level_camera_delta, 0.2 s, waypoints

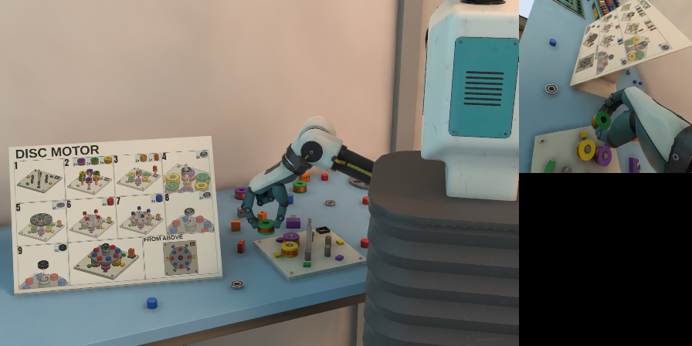R 10 692 1556, 0 100 0, -98 0 20, 29, tips 15 25 124, 23 70 125, 6 69 125, -10 43 56, -22 42 51. Base. Camera 781, 0 35 94, 100 1 0

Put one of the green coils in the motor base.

R511501497500490500485t501515496i499493498m500493498r500499500l501500500 B500500500
